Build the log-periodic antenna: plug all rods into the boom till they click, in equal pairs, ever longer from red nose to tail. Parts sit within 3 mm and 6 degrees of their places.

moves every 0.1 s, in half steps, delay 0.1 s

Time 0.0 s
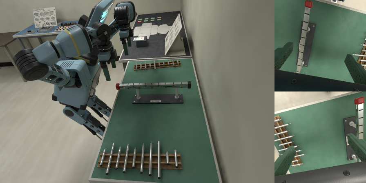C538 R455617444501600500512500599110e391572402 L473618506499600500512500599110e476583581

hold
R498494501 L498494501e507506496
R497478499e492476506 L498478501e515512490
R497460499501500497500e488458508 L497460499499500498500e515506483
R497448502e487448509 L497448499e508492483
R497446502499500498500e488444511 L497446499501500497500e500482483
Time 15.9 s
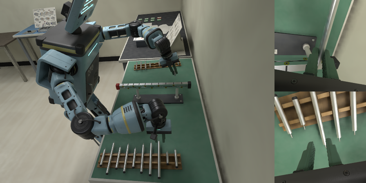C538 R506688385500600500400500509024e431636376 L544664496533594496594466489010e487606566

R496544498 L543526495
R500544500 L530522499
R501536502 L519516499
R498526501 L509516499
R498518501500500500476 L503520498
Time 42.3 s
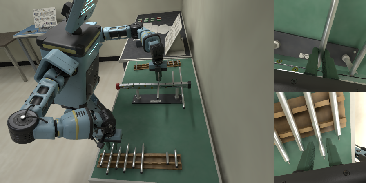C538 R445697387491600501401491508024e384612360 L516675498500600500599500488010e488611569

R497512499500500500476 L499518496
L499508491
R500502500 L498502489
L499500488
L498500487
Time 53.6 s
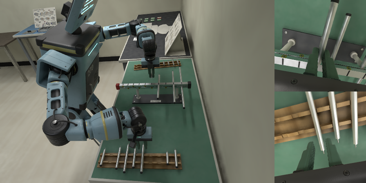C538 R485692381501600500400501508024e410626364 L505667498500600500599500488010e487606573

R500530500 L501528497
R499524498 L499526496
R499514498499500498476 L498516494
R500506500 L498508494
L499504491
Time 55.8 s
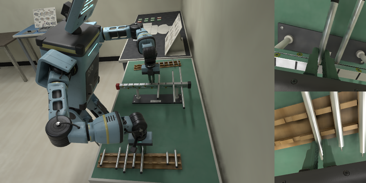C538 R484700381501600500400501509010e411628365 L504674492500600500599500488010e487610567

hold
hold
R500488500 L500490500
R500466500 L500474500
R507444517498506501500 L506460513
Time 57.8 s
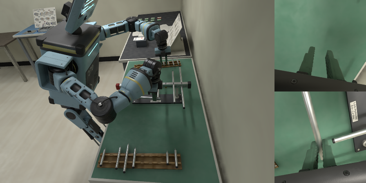C538 R508666443501600505527495596010e450629390 L532673549505600500600495494024e479609606

R532484582502574499500e547494562 L534526576501498497500
R532482582502574499500 L536524575501496497500
R533482584503574498500 L536522575
R533486584503574498500e538482573 L536524575501498497500
R533488584501574497500e534470576 L536526575501498497500
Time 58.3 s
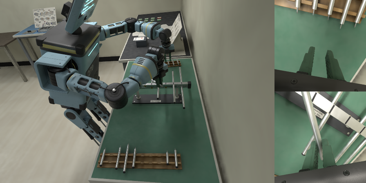C538 R517661467505600504583493555010e463626408 L541680570506600500600494496024e475613612

R533490584501574497500e532474582 L538526573501498497500
R535498590501570497500 L538530573501498497500
R540506598501562497500 L535530573501498497500
R534514586501544497500 L531524564
R523524555501522497500 L521520546
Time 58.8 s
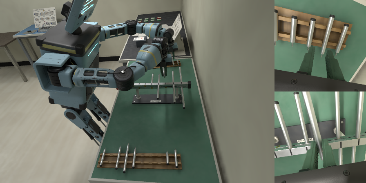C538 R527661492508600499600492494010e471620434 L551688590508600500600492498024e474617612

R511524524 L513512523
L506504505
R500502500
hold
hold
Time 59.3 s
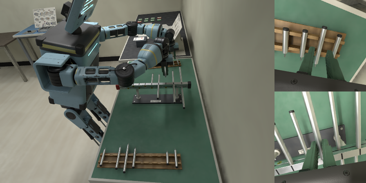C538 R529664497509600499599491489010e471621443 L554690594509600500600491497024e475619610

hold
R500514500501502502500 L502514499500498500500
R500528500 L503530498
R503534501500500500500 L503538498
R503532501 L504536499
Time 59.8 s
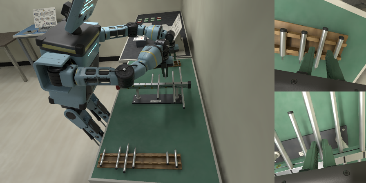C538 R529668497508600499599492488010e471623443 L554695594508600500600492498024e476621609

R499530498 L503528501
R498522494 L500520500500500500476
R499512491 L502510499
R499506491
R499502488
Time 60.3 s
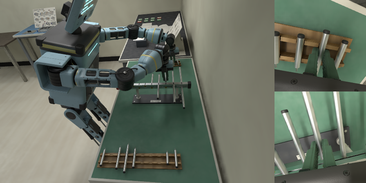C538 R529674496509600499599491488010e470626442 L555700594509600500600491498011e477625606

R500500486e502494484
R500498486
R499498484
R498502482
R499502484
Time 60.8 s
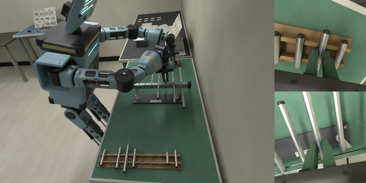C538 R529674492509600499599491488010e470626438 L555700594509600500600491498010e477625606

hold
R499502496
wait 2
R500500500
R502500503
R501500504
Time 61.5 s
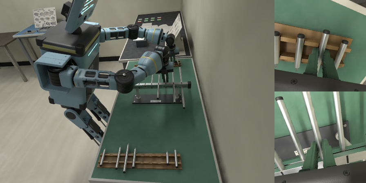C538 R528674491509600499599491488010e470626437 L555700594509600500600491498010e477625606

hold
hold
R501500504500500500515
R501500504500500500514
hold
hold
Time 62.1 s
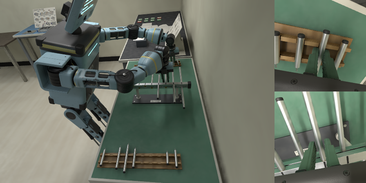C538 R528674491509600499599491488025e470626437 L555700594509600500600491498010e477625606

R500488500 L498494501
R497468499 L498478501e498480511
R484454480500492500500 L492458491
R463454443500480500500 L479446473
R451466417501462502500 L468448456
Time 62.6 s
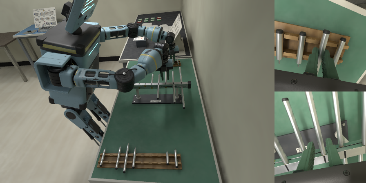C538 R527668490509600499599491491024e470624435 L554696594509600500600491498010e476621609

R447484411499442503500e471500394 L463454445498502501500
R449498414499430503500e466500400 L460462440499502503500
R451502420499428503500 L458466439499502503500
R452506422498426504500 L457470437499504503500
R453508420498424504500 L457470437499504503500
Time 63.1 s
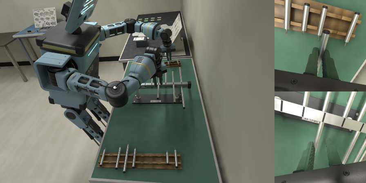C538 R514663467507600503590492542024e462625407 L544683579508600500600492497010e473614615

R453510420498426504500 L456470435501502504500e504480495
R453512420497428502500 L456470435499502503500e505480494
R453514420498426501500 L456472435499502503500e508486490
R453514420499426503500 L456476435499502503500e510488486
R454512422498426501500 L456474435499504503500
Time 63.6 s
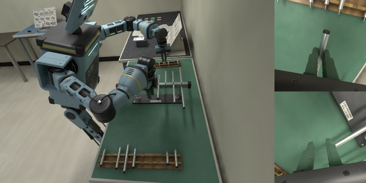C538 R500666445503600505540495591024e448626387 L532675561506600500600494495010e473610615

R454516422497426499500e437490446 L456476435501504504500
R454518422497426502500e435488450 L456476435501502504500
R457518423497428502500e434488456 L457476433499502503500
R457520423497428499500 L455478434499504503500
R454520422499426498500 L455480434
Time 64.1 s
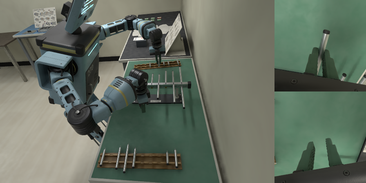C538 R488670424499600503471497596024e430623372 L520668543504600500600496492010e477606608

R456522424499426498500 L455482434499502503500
R458522424497426499500 L455480434499502503500
R458526424497426499500 L455482434499502503500
R458530424499426498500 L455486434499502503500e516486453
R456536421501430497500 L455488434499504503500e517486450
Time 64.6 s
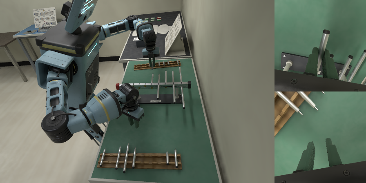C538 R476677402499600501416499554024e410620363 L507663525502600500599498490010e482604598

R454546418501438497500 L454488432e516490446
R460552430499456498500 L461494442e512496451
R478544457499478498500 L474494457
R492530481 L484500477499500503500
R497514495500498500500
